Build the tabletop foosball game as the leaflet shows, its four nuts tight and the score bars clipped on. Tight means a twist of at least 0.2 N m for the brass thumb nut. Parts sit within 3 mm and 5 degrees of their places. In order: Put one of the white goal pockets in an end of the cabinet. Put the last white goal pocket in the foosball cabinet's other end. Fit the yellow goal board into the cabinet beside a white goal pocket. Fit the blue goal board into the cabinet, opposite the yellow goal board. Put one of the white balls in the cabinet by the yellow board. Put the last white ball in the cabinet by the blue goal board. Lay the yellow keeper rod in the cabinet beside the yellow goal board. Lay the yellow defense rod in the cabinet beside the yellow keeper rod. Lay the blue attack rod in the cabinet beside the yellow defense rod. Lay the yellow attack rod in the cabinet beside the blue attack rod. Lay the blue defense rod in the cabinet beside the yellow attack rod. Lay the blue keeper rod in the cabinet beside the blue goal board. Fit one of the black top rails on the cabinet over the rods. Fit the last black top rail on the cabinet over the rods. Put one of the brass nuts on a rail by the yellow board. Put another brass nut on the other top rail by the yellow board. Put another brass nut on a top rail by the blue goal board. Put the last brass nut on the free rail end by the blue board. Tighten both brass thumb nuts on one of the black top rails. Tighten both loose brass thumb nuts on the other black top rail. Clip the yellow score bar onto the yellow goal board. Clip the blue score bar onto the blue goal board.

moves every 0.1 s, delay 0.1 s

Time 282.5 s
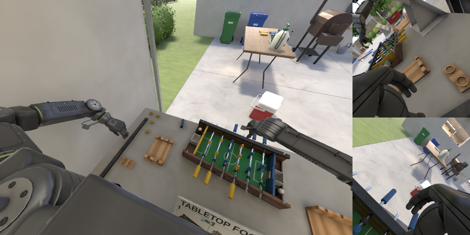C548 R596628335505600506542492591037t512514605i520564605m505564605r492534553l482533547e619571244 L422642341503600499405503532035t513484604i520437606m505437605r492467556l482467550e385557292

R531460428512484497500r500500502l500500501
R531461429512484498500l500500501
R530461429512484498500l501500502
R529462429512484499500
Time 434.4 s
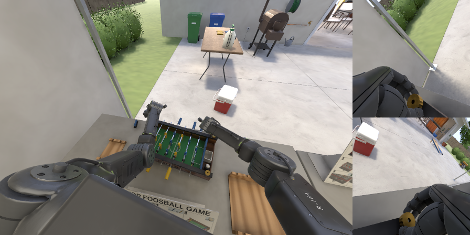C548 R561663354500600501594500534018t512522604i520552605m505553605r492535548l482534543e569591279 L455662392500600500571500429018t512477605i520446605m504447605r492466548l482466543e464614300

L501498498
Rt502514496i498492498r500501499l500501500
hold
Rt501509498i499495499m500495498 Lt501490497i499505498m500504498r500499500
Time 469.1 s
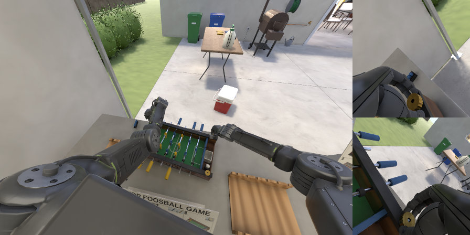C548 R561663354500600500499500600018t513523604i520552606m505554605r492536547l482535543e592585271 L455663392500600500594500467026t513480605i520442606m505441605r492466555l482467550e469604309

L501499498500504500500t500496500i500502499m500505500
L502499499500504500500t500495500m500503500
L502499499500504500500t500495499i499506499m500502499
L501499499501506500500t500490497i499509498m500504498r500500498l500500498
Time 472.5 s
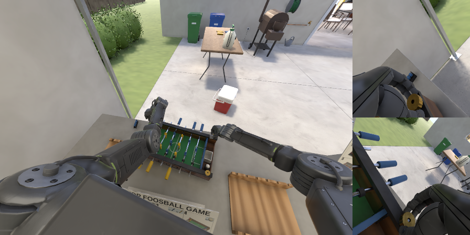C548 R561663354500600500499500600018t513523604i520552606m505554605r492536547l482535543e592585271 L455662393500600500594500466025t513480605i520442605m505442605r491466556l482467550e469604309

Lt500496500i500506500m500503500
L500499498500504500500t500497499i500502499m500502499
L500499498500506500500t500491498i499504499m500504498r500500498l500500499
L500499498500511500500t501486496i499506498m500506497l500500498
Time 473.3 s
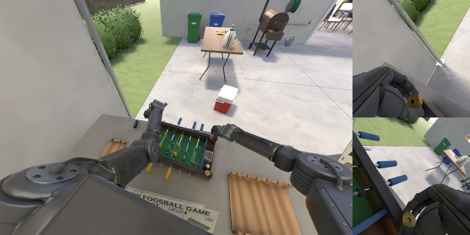C548 R560663354500600500499500600018t513523604i520552606m505554605r492536547l482535543e592585271 L455663393500600500578500437018t514476604i520446605m505446605r491466553l482467548e468611303

Lr500500498l500500498
hold
L501498499500501500500t499490497i499505498m500505498r500500498l500500498
Lr500499498
Lr500499498l500499498
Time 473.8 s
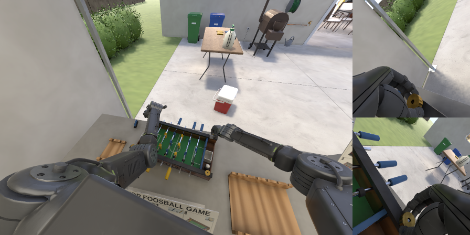C548 R561663354500600500499500600018t513523604i520552606m505554605r492536547l482535543e592585271 L455663393500600500570500429018t514477604i520446605m505446605r492466550l482467545e467614299

Lr500499498
L500498498500499500500t500495499i500503499m500503499r500500499
L500498498500497500500t501500500i500500501m500501500r500501501l500501501
L501497498500491500500t500501500i500499500m500499500l500501501
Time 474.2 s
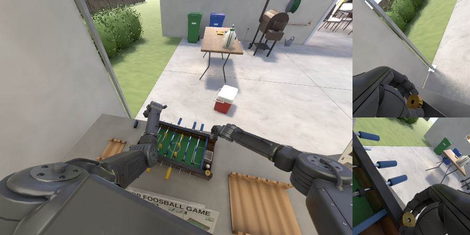C548 R561663354500600500499500600018t513523604i520552606m505554605r492536547l482535543e592585271 L455663393500600500570500429019t514477604i520446605m505445605r492466548l482466544e467614299

L501497498500484500500t500501500i500498500m500498500
L501498498500474500500t500502500i500498500m500498500
L501500498500463500500t500503500i500497500m500497500
L501500498500463500500t499507500i500492500m500492500r500500502l501500501
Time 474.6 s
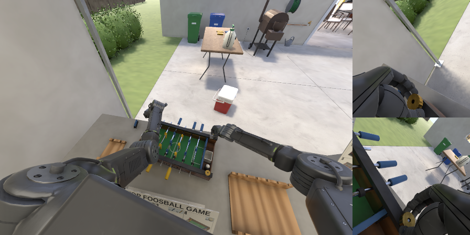C548 R561663355500600500499500600018t513523604i520552606m505554605r492536547l482535543e592585271 L455662393500600500583500444024t514479604i520443605m505443606r492467549l482467545e468611302

L501499498500474501500
Lr500499504l500499503
Lr500500503l500500503
Lr500499503
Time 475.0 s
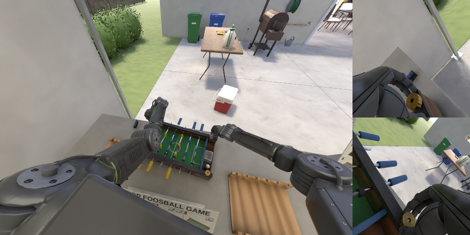C548 R560663354500600500499500600018t513523604i520552606m505554605r492536547l482535543e592585271 L455663392500600500595500469037t513485604i520436605m505435606r492466552l482467547e470603310

Lr500500502
L500498499t500497500i500503500m500503500r500500502l500500502
L500498499500502500500t500495500i500505500m500506500
L499498499501503500500i500505500
L499498499501504500500t500496500i500505500m500506500
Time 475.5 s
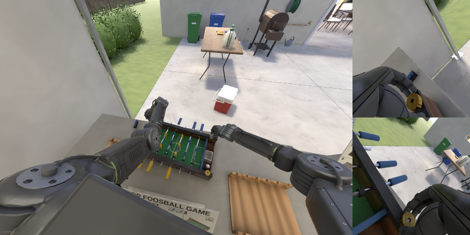C548 R561663354500600500499500600018t513523604i520552606m505554605r492536547l482535543e592585271 L455663393500600500595500469033t513484604i520438605m505438606r492466555l482467549e470603310

L500498498500504500500t500496500i500505500m500506500
L500498498500504500500i500505500m500506500
L500499498500504500500t500496500i500506500m500504500
L500499498500504500500t500496500i500504500m500500499
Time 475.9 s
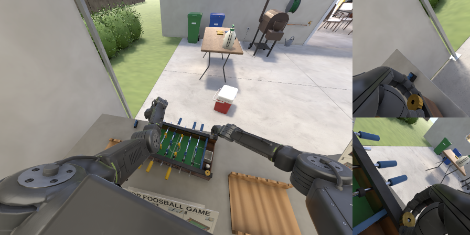C548 R561663354500600500499500600018t513523604i520552606m505554605r492536547l482535543e592585271 L455662393500600500594500465022t513479604i520444606m505444606r492466555l482467550e470604309

L500499498500504500500t500498499i499502499m500503498
L500499498500506500500t500493498i499504498m500506497r500500499l501500499
Rt500513497m500492497 L500499498500510500500t500490497i499505498m500508498r500500497l501500498
L500499498500525500500
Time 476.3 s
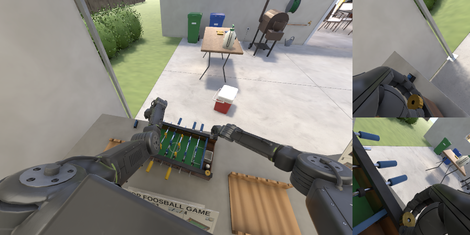C548 R561663354500600500499500600018t513523604i520552606m505554605r492536547l482535543e592585271 L455663393500600500592500460020t513478604i520446605m505445605r492466555l482467550e469606308

L501499497500537500500m500505499l501500498
L501499497501534500500t500490498i499505499m499506498r500500498l500500498
L500499497501521500500t500489497i499506498m499507497r500500498
L500499498t499488497i499507498m500508497r500500498l500500498
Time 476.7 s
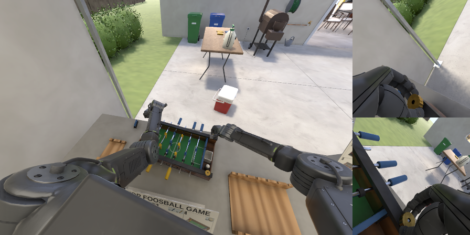C548 R561663354500600500499500600018t512523604i520552606m505554605r492536547l482535543e592585271 L455663393500600499575500434019t514477604i520446605m505446606r492466552l483467547e468613301

Lt499487496i499508498r500500498
Lr500500498l500499498
Lt498492498i499505499m500505498r500500498
L501499498500499500500t499496499i499502499m500503499r500500499l500500499
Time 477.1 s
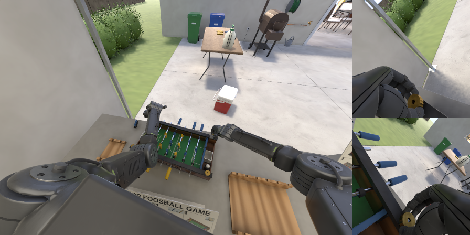C548 R561663354500600500499500600018t512523604i520552606m505554605r492536547l482535543e592585271 L455663393500600500570500428018t514477604i521446605m505446605r492466550l482466545e467614299

L501499499500497500500t500499500i500500499m499500500r500500501l500501501
L501499499500492500500t500501500i500499500m500499500
L501498499500485500500t500502500i500499500m500499500
L501499499500474500500t500502500i500498500m500498500
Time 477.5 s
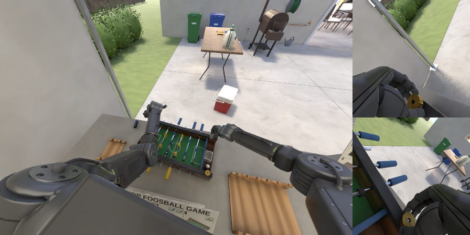C548 R561663355500600500499500600018t512523604i520552606m505554605r492536547l482535543e592585271 L455663393500600500573500432021t514478604i521444605m505444606r492466550l482467545e467613300

L501499499500463500500t500503500i500497500m500497500
L501498499500463500500t500507500i500491500m500491500r500500502l500500501
L500497498500474501500t499506500i499492500r500500503l500500502
Rt501514496i499492498 Li499495500l500500503
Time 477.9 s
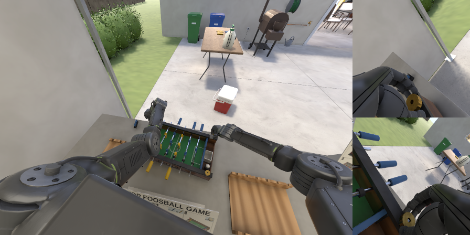C548 R560663354500600500499500600018t512523604i520552606m505554605r492536547l482535543e592585271 L455663393500600500593500463032t514483604i521438605m505438606r492467551l482467546e469606307

L500498497r500499503l500500503
Lt499501500r500500502
hold
R500500498 Lt499497500i500503500m500504499r500500501l500500501
L500498498500501500500t500495500i500505500m500506499
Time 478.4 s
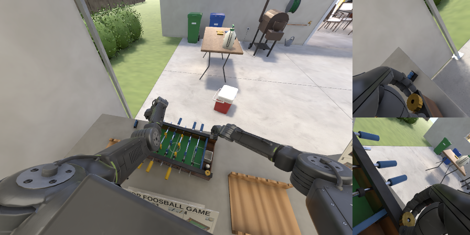C548 R561663354500600500499500600018t513523604i521552606m505554605r492536547l482535543e592585271 L455663393500600500595500469038t513486604i520436605m505435606r492466555l482467549e470603310

L500498498500503500500t500495500
L500499498t500496500i500505500m500505500
L500499498501504500500t500496500i500505500m500504500
L499499498501504500500i500505500m500504500
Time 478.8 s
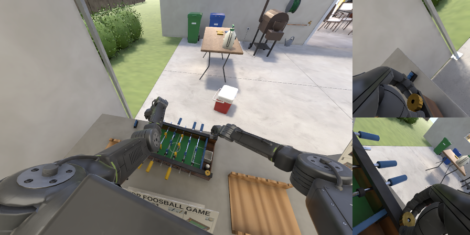C548 R560663354500600500499500600018t513523604i521552606m505554605r492536547l482535543e592585271 L455663393500600500595500467028t513481604i520441605m505441605r492466555l482467550e470604310

L499499498500504500500t500496500i500505500m500504500
L500499499500504500500t500496500i500505500m500504500
L500499499500504500500t500501500i500501500m500504500
L500499498500506500500t500497499i500502499m500501499
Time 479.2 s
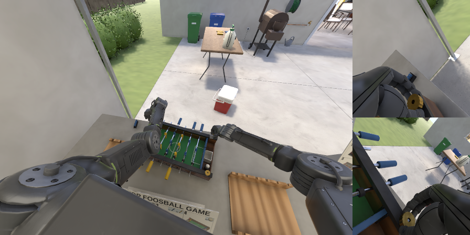C548 R560663354500600500499500600018t513523604i521552606m505554605r492536547l482535543e592585271 L455663393500600500593500463021t513479605i520446606m505445605r492466555l482467550e469605308

L501499498500510500500t500491498i499504499m500502499r500500499l501500499
L501499498500521500500t501484496i499507498m500504498r500500497l501500498
L501499498500533500500t501484496i499508498m500506498
L500498498500542500500m500507498l501500498
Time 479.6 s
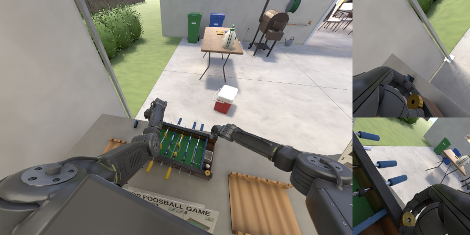C548 R560663354500600500499500600018t513523604i521552606m505554605r492536547l482535543e592585271 L455663393500600500588500453019t513478604i520446606m505446605r492466554l482467549e469608306

L499498498501544500500i498509497r499500498l501500498e479525476
L500498499501532500500r499500498
L500498498501518500500r500500498l500500498
hold
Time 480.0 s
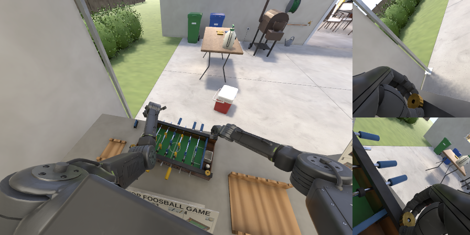C548 R561663355500600500499500600018t513523604i521552606m505554605r492536547l482535543e592585271 L455662393500600500560500420018t514477604i520446605m505447605r492466551l483467547e465616297

Lt499490497i500507498m500504498r500500498l500500498
Rt502514496 Lr500500498
hold
L501498499500499500500t500495499i499504499m500502499
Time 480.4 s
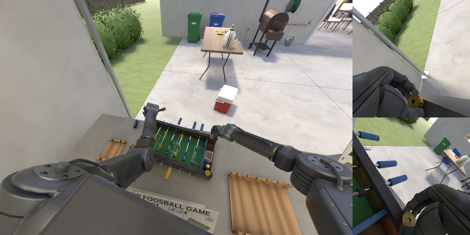C548 R561663354500600499499501600018t513523604i521552606m505554605r492536547l482535543e592585271 L455662392500600500555500416019t513477604i520446605m505446605r492466549l482467545e463617296

L501498499500497500500t501500500i499500500m500501500r500500501l500500501
L501498499500492500500t500501500i499499500m500499500
L501497499500484500500t500501500i500498500m500499500
L501497499500475500500t500502500i500498500m500498500
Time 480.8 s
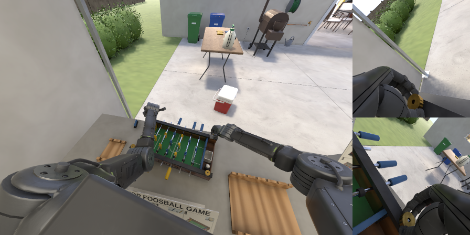C548 R561663354500600500499500600018t513523604i521552606m505554605r492536547l482535543e592585271 L455662393500600500557500418021t513479604i520445606m505445605r492466550l482467545e464616297

L500498499500467500500t500503500i500497500m500498500
L500499499500461500500t500508500i500492500m500490500r500500502l500500501
L501500499500458500500t500506500m500492500l500500503
L501499498500464501500
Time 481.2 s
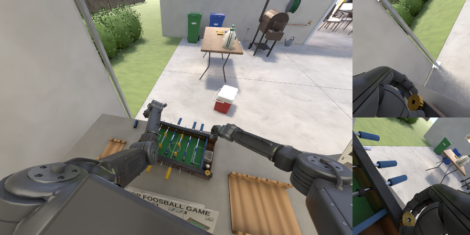C548 R560663355500600500499500600018t513523604i521552606m505554605r492536547l482535543e592585271 L455662393501600500581499441029t513482604i520441606m505441605r492466550l482467545e468611302

Lr500500502l500500503
L500497498500490501500
L499498498r500500502
Lr500500502l500500501
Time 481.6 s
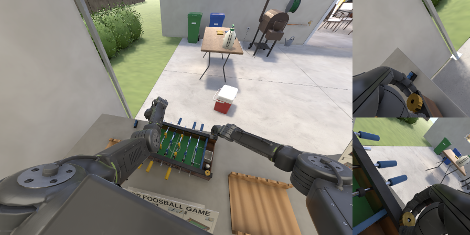C548 R560663354500600500499500600018t513523604i521552606m505554605r492536547l482535543e592585271 L455663392500600500595500468038t513486604i520436606m505435605r492467553l482467549e469604310

hold
Lt500497500i500504500m500503500r500500502
L500498498500501500500t500495500i500506500m500505500
L500498498500502500500i500506500m500505500
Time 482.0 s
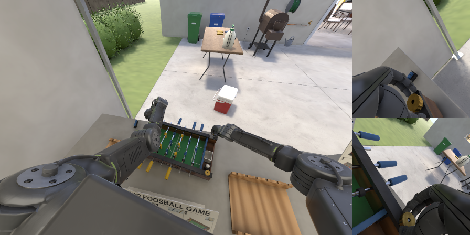C548 R560663354500600500499500600018t513523604i521552606m505554605r492536547l482535543e592585271 L455662393500600500595500469035t513485604i520438606m505437605r492467555l482467550e469603310

L500499498500503500500t499495500i500506500m500505500
L500499498500504500500t499496500i500506500m500505500
L500500498500504500500t500496500i500506500m500505500
L500500498501504500500t500496500m500505500
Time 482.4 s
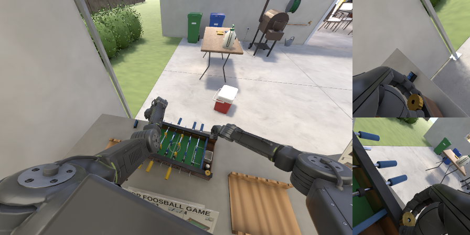C548 R560663354500600500499500600018t513523604i521552606m505554605r492536547l482535543e592585271 L455662393500600500594500466023t512480605i520444606m505443605r492467556l482467550e469604309

L501500498501504500500t500495500i500501499m500506500
L501500498500504500500t500497499i499504499m500502499
L501499499500506500500t501492498i499507498m500503498r500500498l501500499
L501499499500511500500t501486496i498511497m500506497l501500498
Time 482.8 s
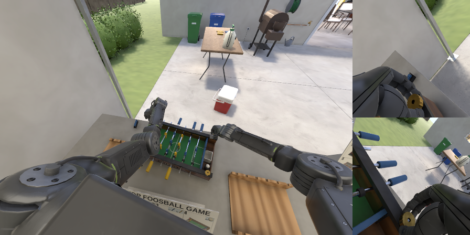C548 R561663355500600500499500600018t513523604i521552606m505554605r492536547l482535543e592585271 L455663393500600500593500462020t513478605i520445606m505446606r492467556l482467550e469606308

L501499499500525500500t501486496m500507497r500500497
L501499499500538500500t501487496i499509497l501500498
L501499498501534500500t502486496i499510497r500500497l500500498
L501498498501521500500l500500498
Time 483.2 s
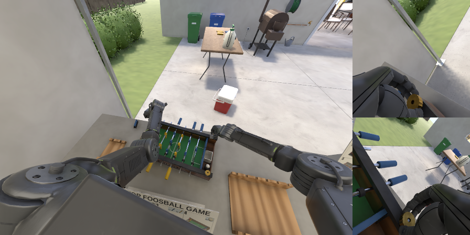C548 R561663355500600500499500600018t513523604i521552606m505554605r492536547l482535543e592585271 L455663393500600499578500437018t512477604i521446606m506446605r492467553l483467547e468610303

Rt502514496i497491497 Lr500500498l500500498
Lr500500498l500500498
hold
Lr499500498l500499498
L501498499500499500500t501493499i499505499m500503499r500500499l500499500
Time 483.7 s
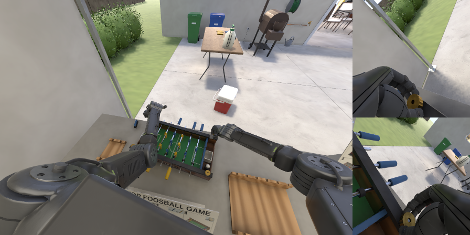C548 R561663354500600500499500600018t513523604i520552606m505554605r492536547l482535543e592585271 L455663393500600500570500428018t512477604i521446606m506446605r492467549l482467544e467614299

L500498499500497500500t500499500i500501500m500501500r500500501l500500501
L500498499500491500500t500501500i500499500m500499500
L500498499500484500500t500501500i500498500m500498500
L501498499500474500500t500502500i500498500m500498500
L500499499500463500500t500502500i500497500m500497500
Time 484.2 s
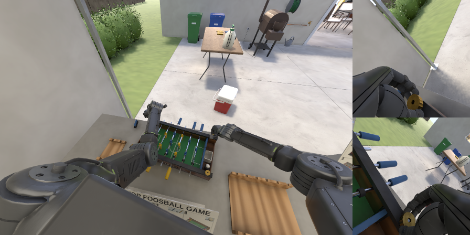C548 R560663355500600500499500600018t513523604i520552606m505554605r492536547l482535543e592585271 L455662393500600500575500434022t512479605i521445606m506444605r492467550l482467545e468613301

L500499498500463501500t501509500i500490500m500492500r500500502l500500501
L500498498500474501500t501507500i499492500r500500503
Lt501504500l500500501
Lr500499503l500500501
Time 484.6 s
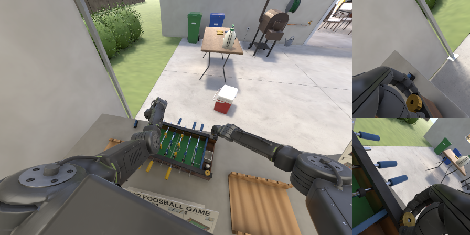C548 R560663354500600500499500600018t513523604i520552606m505554605r492536547l482535543e592585271 L455663393500600500594500466036t513485605i521437606m506437605r492467552l482467546e469604309

Ll500500501
Ll500500501
Lt500496500i499505499m500503500l500500503
L500499498500501500500t500495500i499507499m500505500
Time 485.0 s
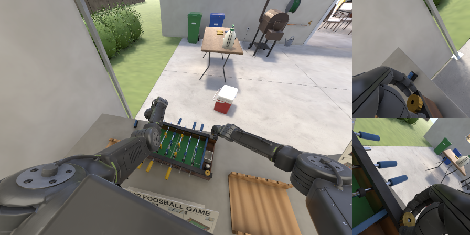C548 R560663354500600500499500600018t513523604i520552606m505554605r492536547l482535543e592585271 L455663393500600500595500469038t513486605i520436606m506436605r492466555l482467547e469603310

L500499497500502500500t500495500m500506500
L500499497500503500500t500495500i500505500m500506500
L500498497500504500500t500496500i500504500m500506500
L500498498500504500500t500496500i500504500m500506500
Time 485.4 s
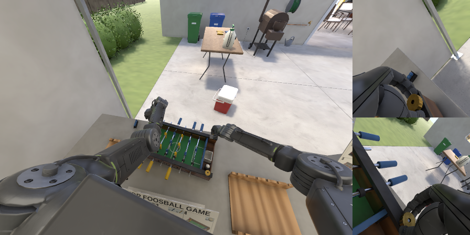C548 R560663354500600500499500600018t513523604i520552606m505554605r492536547l482535543e592585271 L455663393500600500595500467026t513481605i520443605m506442606r492466555l482467550e469604310

L500499498500504500500t500495500i500504500m500506500
L501499498501504500500t500498499i501500500m500501499
L501499498501504500500t500493498i500502499m499503498
L501499498500506500500t500487496i499505498m499506497r499500498l501500498
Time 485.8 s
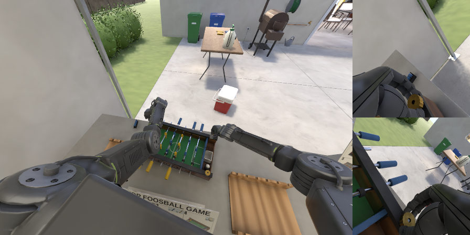C548 R560663354500600500499500600018t513523604i520552606m505554605r492536547l482535543e592585271 L455663393500600500593500463020t513479605i520445605m506446606r492466555l482467550e469605308

L501499498500511500500t500485496i499507498m499508497
L500499498500525500500m500508497r500500498
L500499498500538500500i499507498r500500498l501500498
L500498497501534500500m500508497r500500498
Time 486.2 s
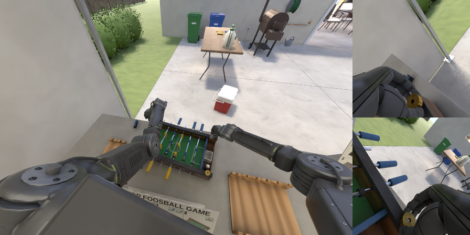C548 R560663354500600500499500600018t513523604i520552606m505554605r492536547l482535543e592585271 L455663392500600500588500452018t514476604i520446605m505446605r491466553l482467548e469608305

Lr500500498l500500498
hold
Lr500500498l500500498
L500499498500501500500
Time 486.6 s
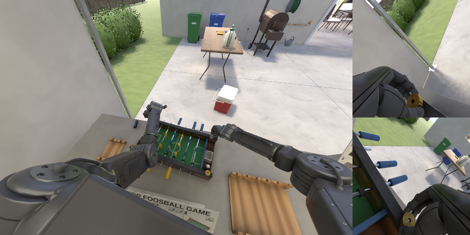C548 R561663354500600499499501600018t513523604i520552606m505554605r492536547l482535543e592585271 L455663392500600500570500429018t514476604i520446605m505446605r492466551l482467546e467614299

hold
Lt499487496r500499498l500499499
hold
L500499498500498500500t499493498i499504499m500504498r500500499
L500499499500496500500t500500501i500501500m500501500r500501501l500501501
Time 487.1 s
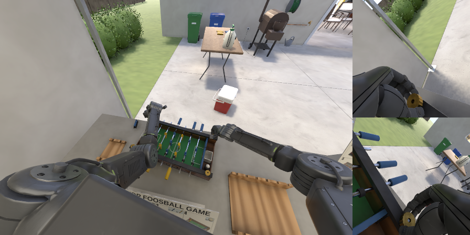C548 R560663354500600500499500600018t513523604i520552606m505554605r492536547l482535543e592585271 L455663392500600500569500428018t514476604i520446605m505446605r492466548l482466544e467614299

L501499499500491500500t500501500i500499500m500499500
L501498499500485500500t500501500i500498500m500498500
L501499498500474500500t500502500i500497500m500498500
L500499498500463500500t500502500i500497500m500497500
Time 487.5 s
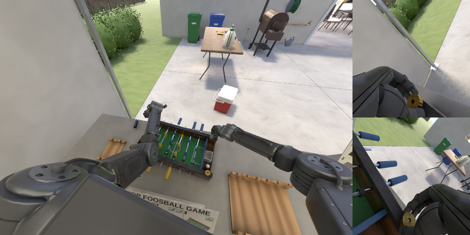C548 R560663355500600500499500600018t513523604i520552606m505554605r492536547l482535543e592585271 L455663393500600500575500434022t514478605i520444605m505444606r492467549l482467545e468613300

L500499498500463501500t500507500i500492500m500491500r500500502l500500501
L500498499500474501500t499506500l500500503
Lt499505500m500495500r500499504
L500497498l501501502
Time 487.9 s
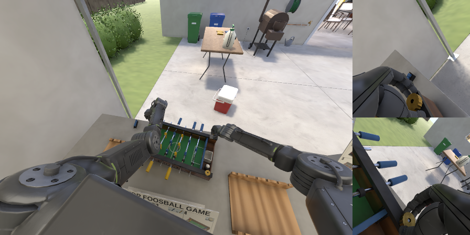C548 R560663354500600500499500600018t513523604i520552606m505554605r492536547l482535543e592585271 L455663392500600500594500466034t514483605i520437605m505436606r492467551l482467546e470604309

Lr500499503l501500501
Lr500500502l500500501
L500499498t499496500i500502500m500503500l500499502
L500499498500502500500t499494500i500505500m500506500r500501501l500500502
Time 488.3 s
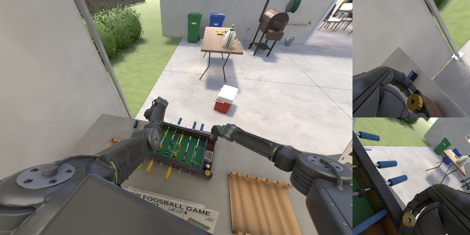C548 R560663354500600500499500600018t513523604i520552606m505554605r492536547l482535543e592585271 L455663392500600500595500469038t513485605i520435605m505435606r492466554l482467548e470603310

L500499498500503500500
Rt501514496i499492497 L500499498500504500500t500495500i500505500m500506500
L500498498500504500500t500495500i500504500m500506500
L500498498500504500500t500495500i500505500m500506500
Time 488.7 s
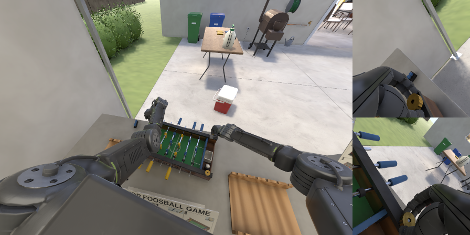C548 R560663354500600500499500600018t513523604i520552606m505554605r492536547l482535543e592585271 L455663392500600500594500466025t512479605i520441605m505442606r492467555l482468550e470604309

L500498498500504500500t500500499i500505500m500506500
L500499498501504500500i500505500m500501499
L501499498501504500500t500495499i500501500m500502499
L501499498500506500500t501488498i499502499m500504498r500499499l500499499
